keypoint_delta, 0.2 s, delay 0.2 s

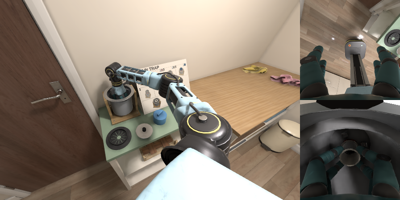R -187 477 521, 0 100 0, 80 0 -60, 26, tips 19 -21 130, 19 21 131, -19 20 131, -19 -20 131. L -402 237 51, 0 100 0, 57 0 82, 112, tips 19 66 131, 19 -66 131, -19 -66 131, -19 66 131. Base. Head -56 41. Camera 568, 0 66 75, 100 0 0

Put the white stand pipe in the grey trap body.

R500501500537500502460500496t499509498i502485495m502485495r502515495 L500500500500500500500500500 B500500500
